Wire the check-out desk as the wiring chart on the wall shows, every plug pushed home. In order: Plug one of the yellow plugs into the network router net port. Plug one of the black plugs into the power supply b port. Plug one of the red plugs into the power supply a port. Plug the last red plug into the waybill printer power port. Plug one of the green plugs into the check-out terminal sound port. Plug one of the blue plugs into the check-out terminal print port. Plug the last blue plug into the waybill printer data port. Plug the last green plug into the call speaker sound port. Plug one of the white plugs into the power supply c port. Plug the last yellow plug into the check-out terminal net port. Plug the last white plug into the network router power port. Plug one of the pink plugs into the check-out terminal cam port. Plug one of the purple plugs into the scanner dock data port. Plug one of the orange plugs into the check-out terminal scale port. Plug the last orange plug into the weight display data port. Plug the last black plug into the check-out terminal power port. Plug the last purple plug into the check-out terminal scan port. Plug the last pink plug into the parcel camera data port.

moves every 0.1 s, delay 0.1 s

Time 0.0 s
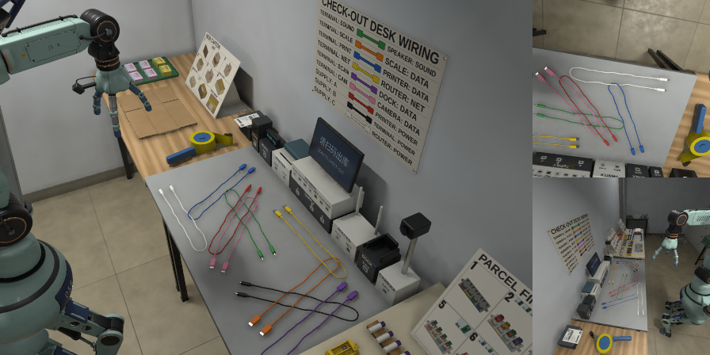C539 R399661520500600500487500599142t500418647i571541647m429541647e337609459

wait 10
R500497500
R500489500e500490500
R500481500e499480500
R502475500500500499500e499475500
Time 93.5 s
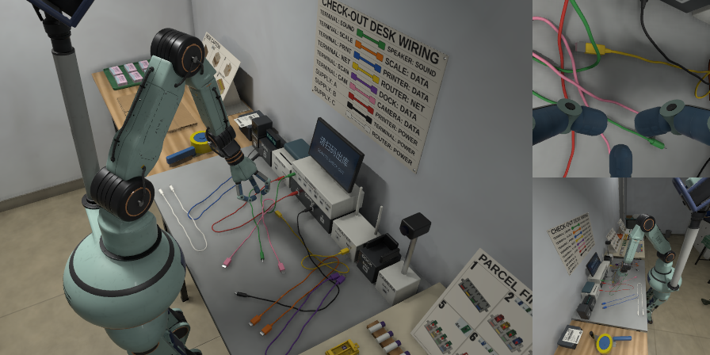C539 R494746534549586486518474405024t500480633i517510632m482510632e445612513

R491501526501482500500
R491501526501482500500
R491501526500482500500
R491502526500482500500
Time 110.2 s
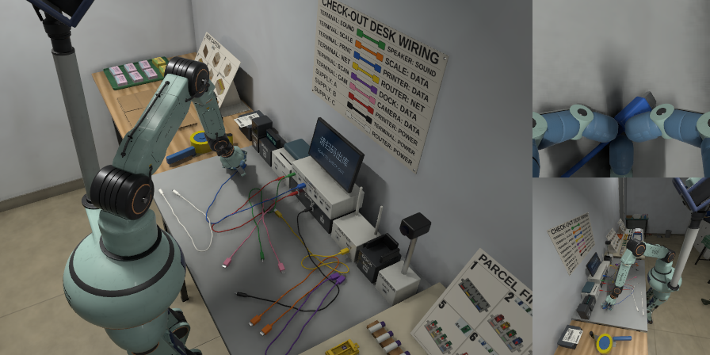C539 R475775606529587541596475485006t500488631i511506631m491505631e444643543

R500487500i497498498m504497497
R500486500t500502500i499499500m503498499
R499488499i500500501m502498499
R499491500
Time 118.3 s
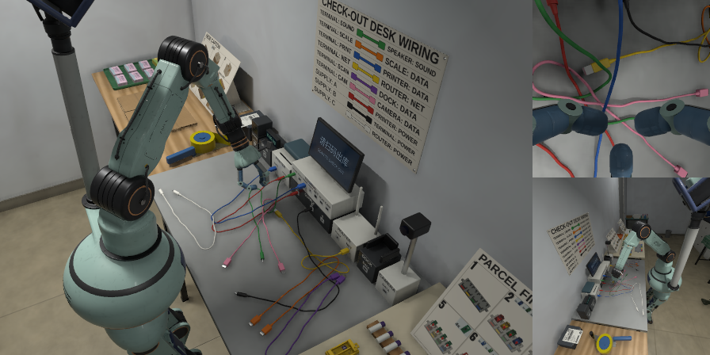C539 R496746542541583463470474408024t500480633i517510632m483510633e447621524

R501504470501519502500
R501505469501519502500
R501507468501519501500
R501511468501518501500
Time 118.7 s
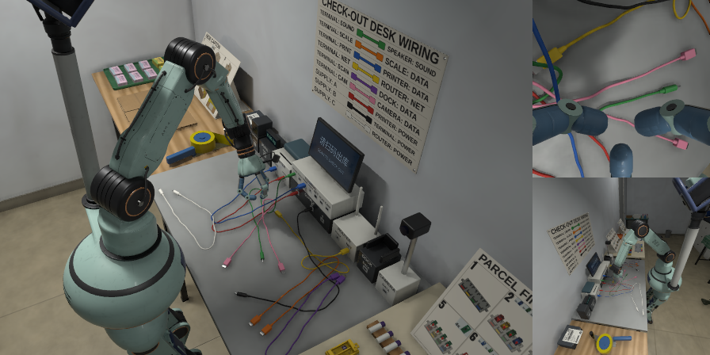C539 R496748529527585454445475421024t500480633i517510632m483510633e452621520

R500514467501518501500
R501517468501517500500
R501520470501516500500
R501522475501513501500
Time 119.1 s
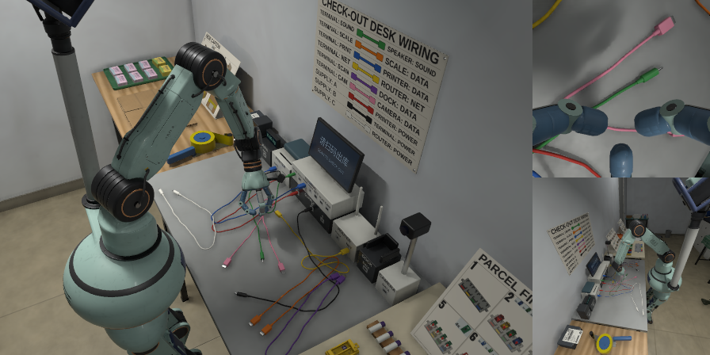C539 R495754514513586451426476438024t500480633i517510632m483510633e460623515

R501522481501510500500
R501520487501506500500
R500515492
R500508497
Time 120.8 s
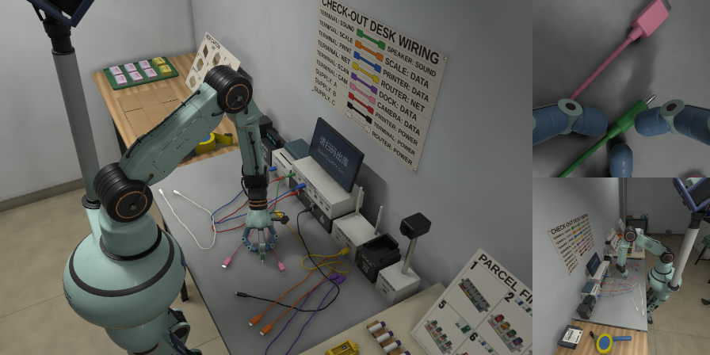C539 R497775495506586450419475446024t500480633i517510632m483510633e475637512

R500503500t500506500i496498500m504497500
R501503500
R501503499i496498500m504498500
Rt500505500i496497500m505498500
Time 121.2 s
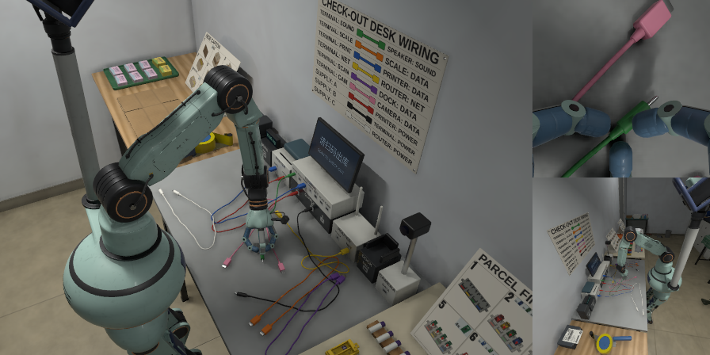C539 R497776495507587451419476446018t500483633i515509633m485508633e475637513

R499503499t500505500i496497500m505498500
Rt500505500i496497500m505497500
Rt500505499i496497500m502498499
Rt500505499m500500499
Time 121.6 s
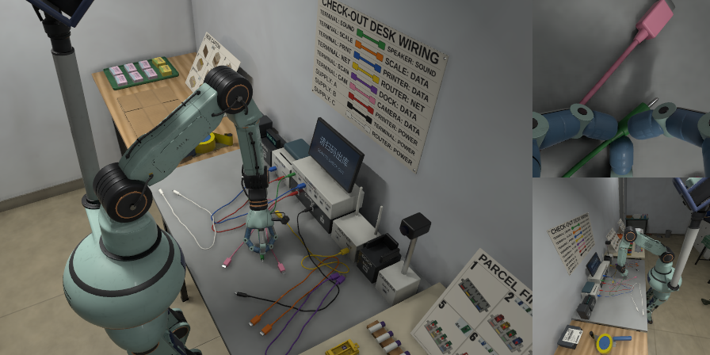C539 R497776495507587450419475446009t500489633i512507632m490506633e475637513

Rt500501500i495498500
Ri499500500m501499499
Rt500503497i497498498m505497497
Rt500506496i494496496m508495495
Rt500507495i491495495m510494493
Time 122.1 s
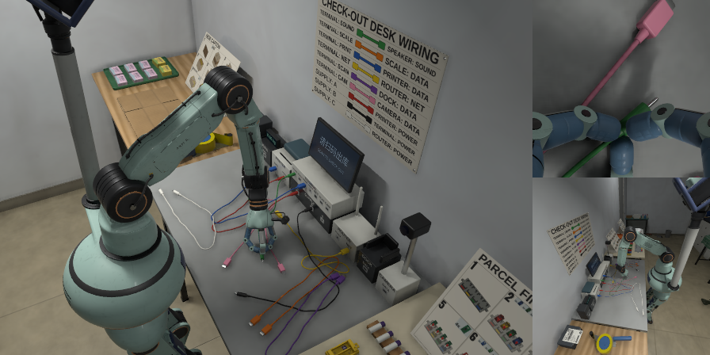C539 R497776495506586450419475446006t500491633i511506631m490506633e475637513

R500502499
R500499499
R499495499t500507495
R500492499m509493493
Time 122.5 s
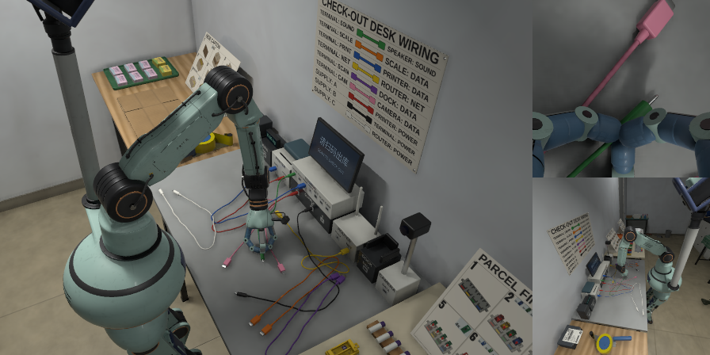C539 R497776495506587450419475446001t500491632i506504629m492507633e475637512

R500489500t500505497i499499500m506495495
R500487500
R500486500
R500488500
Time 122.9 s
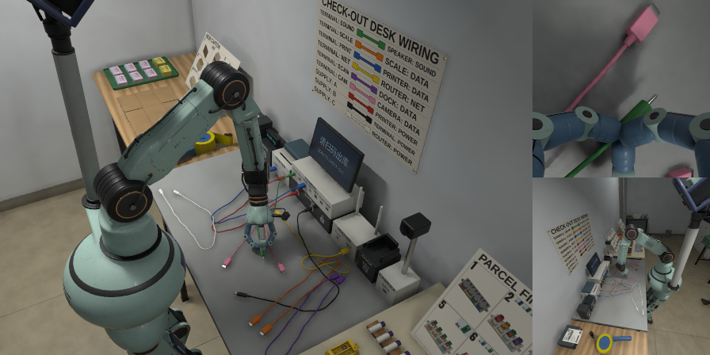C539 R497770494506586450419475446001t500491633i506504629m492507633e473633511

R500491500
R500495500
hold
hold
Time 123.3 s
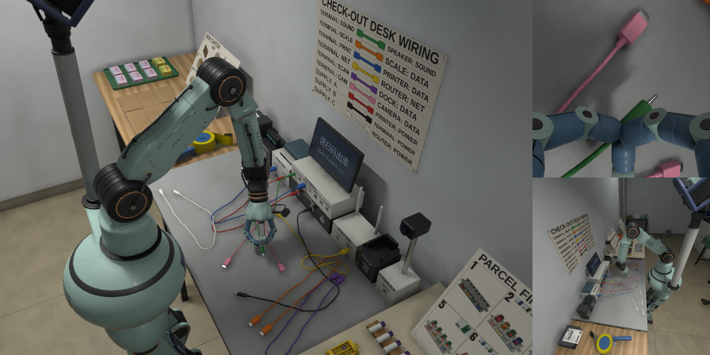C539 R497767494506586450419475446001t500491633i506504629m492507633e472630510

hold
R499490501500498500500
R496480504500496500500
R487477513500494500500
R480479523499492500500
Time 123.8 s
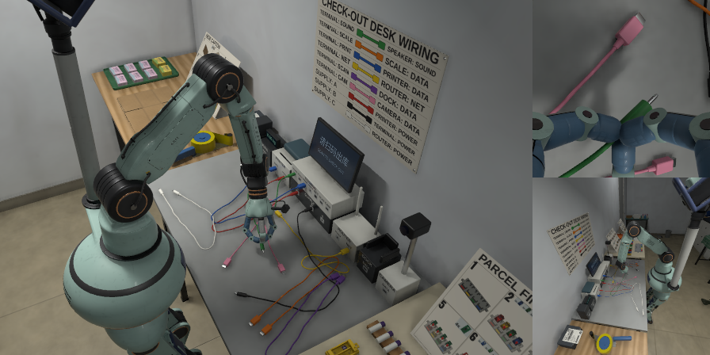C539 R496763495508586450421475444001t500491633i506504629m492507633e469626509

R473480532499489500500
R470482536500487500500t500506496i497498498m507494494
R469485537500485500500t500507496m508493494
R470487539499483500500t500507495i496497497m509493493
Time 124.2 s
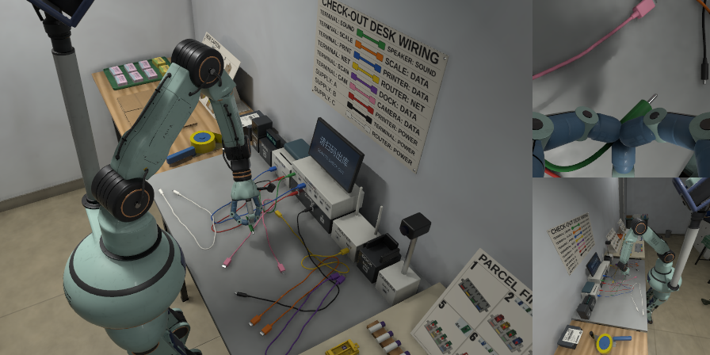C539 R486754508516586452431475432001t500492633i506504629m492507633e455618514

R473491540499483501500
R477494542500483501500t500507495
R481499542500483500500
R483502542500482500500
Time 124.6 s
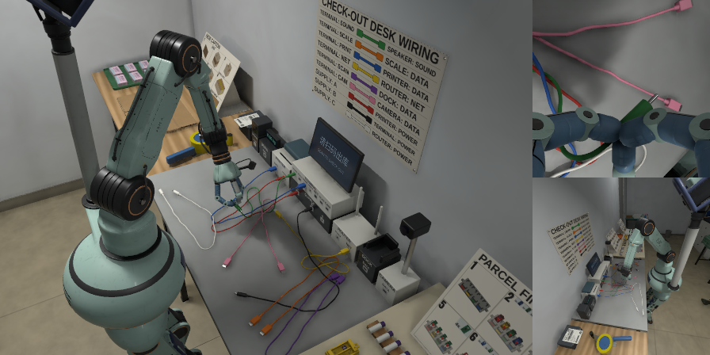C539 R474749526528586457451474417001t500492633i506504629m492507633e442616521

R485503541500482500500
R486503540500483500500
R487503539500483500500
R486503540500482500500
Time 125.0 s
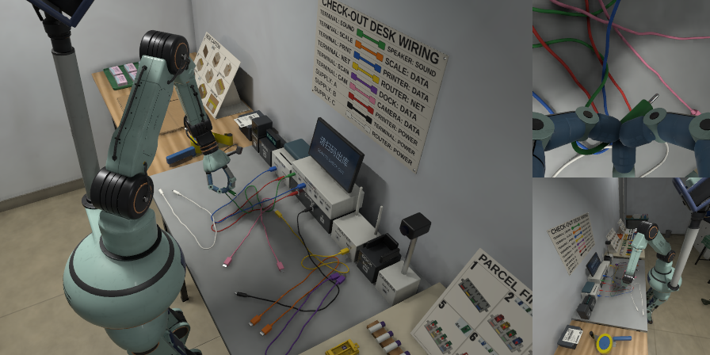C539 R468750545539585465475474407001t500492633i506504629m492507633e434619528

R486503539500482500500i496498498m508493493
R486503539500482500500i496497498m509492493
R486503538500482500500m508493493
R487503539501482500500t500506496i497498499m507493494
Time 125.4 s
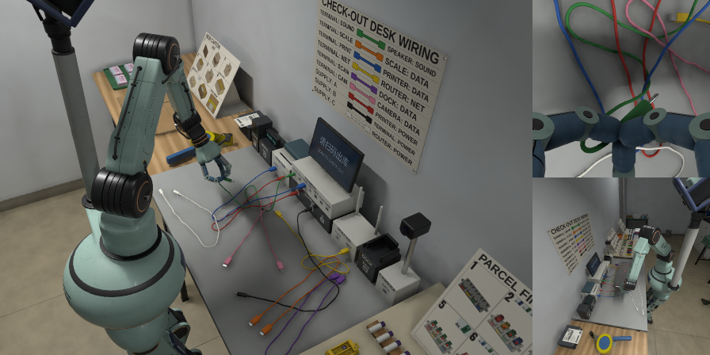C539 R462752563548585476501473404001t500492633i506504629m492507633e427623534

R487503540501482500500t500507495i496497498m508493493
R487503540500482499500t500508495i495497497m509492492
R488504542500482499500
R493505542501482500500
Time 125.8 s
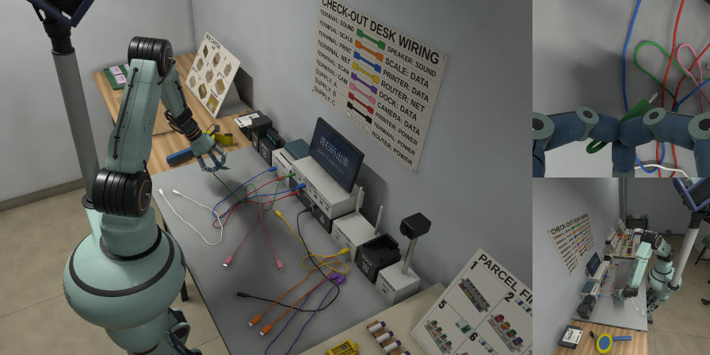C539 R456753581553584490527472408001t500492633i506504630m492507633e421627539

R499506544501482500500m510492492
R505508546501483500500
R510510547501483500500
R513511547501483500500
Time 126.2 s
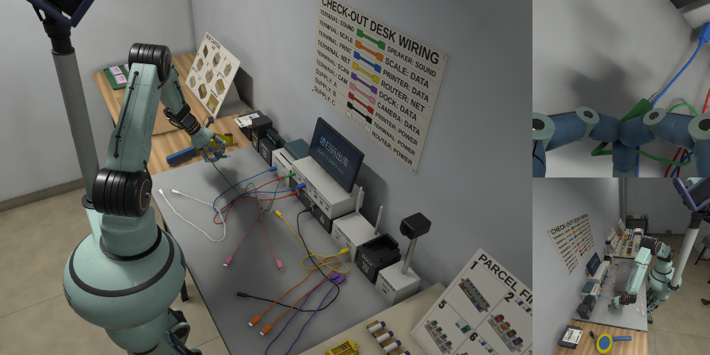C539 R455756601554584504550472418001t500492633i506504630m492507634e420634544

R516512546501484499500
R518513545501485499500
R520516538501488500500
R520518530501490500500
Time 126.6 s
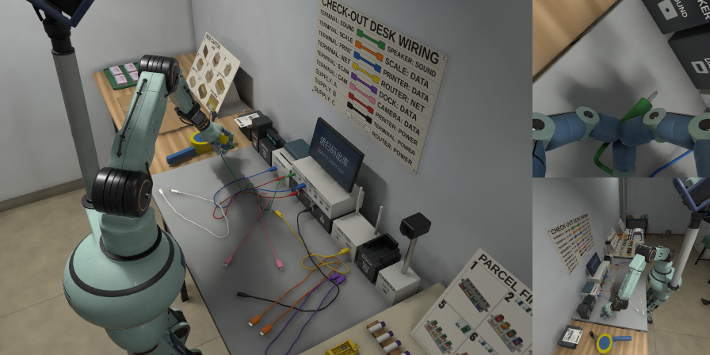C539 R461761621552584517568471432001t500492633i506504630m493507634e423646550

R521518520501493500500
R520517514
R518511509501499500500
R514506507t500506496i497498498m507493494
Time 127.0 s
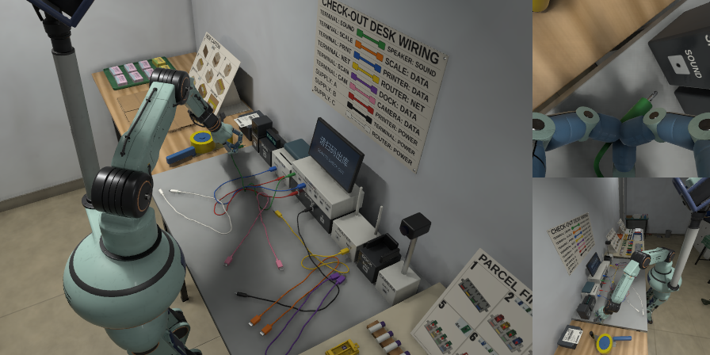C539 R470769632550584522575472440001t500492633i506504630m493507634e429658554

R508502504
hold
hold
hold
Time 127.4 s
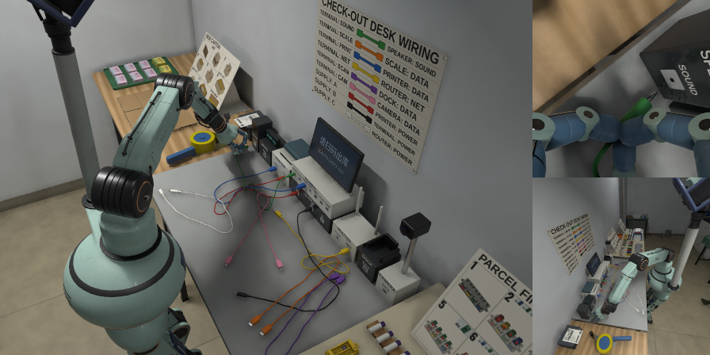C539 R474770633550584523575472440001t500492633i506504630m493507634e431661554

R500500500501500500500
R502500501
R504500501500501500500
R504500502500502500500
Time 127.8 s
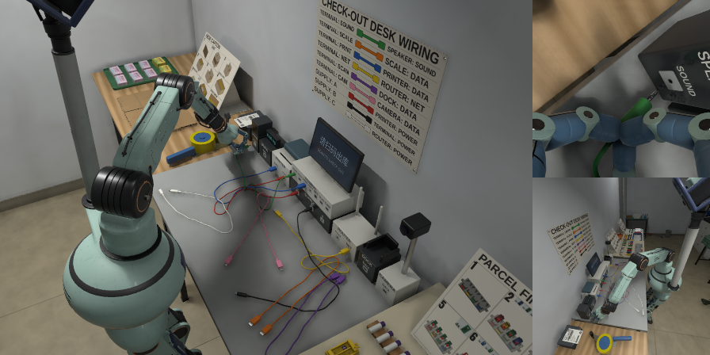C539 R475770634550583523575472440001t500492633i506504630m493507634e431660554

R504500503
R504500502501502499500
R504500502
R504500502
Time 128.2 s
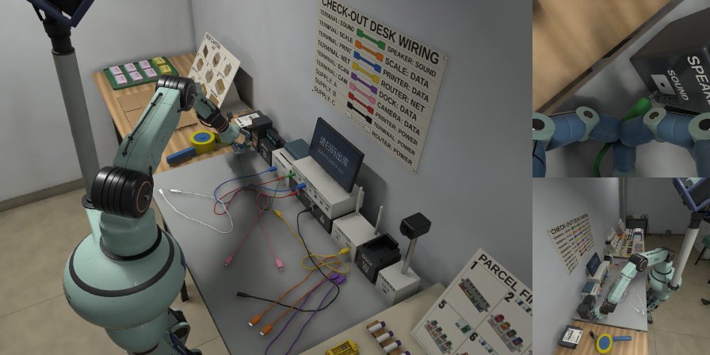C539 R476770635551583523573472437001t500492633i506504630m493507634e431662554

R505500502
R504500503
R504500503
R504500503
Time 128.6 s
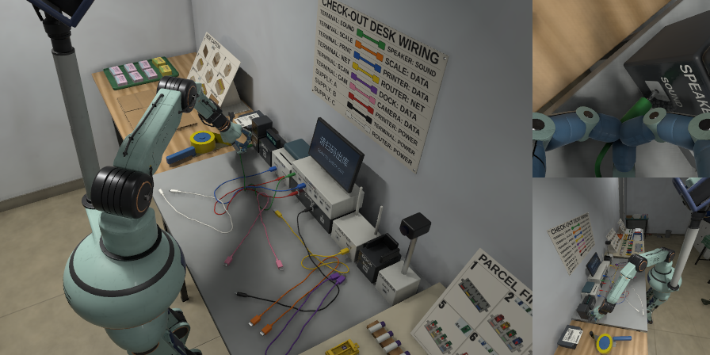C539 R478770636551583523573472437001t500492633i506504630m493507634e432664555

R504500502501500499500
R505500502501500498500
R506500503501500497500t500507495i496497497m508493493
R506501503501500497500t500508495i495497497m509492492
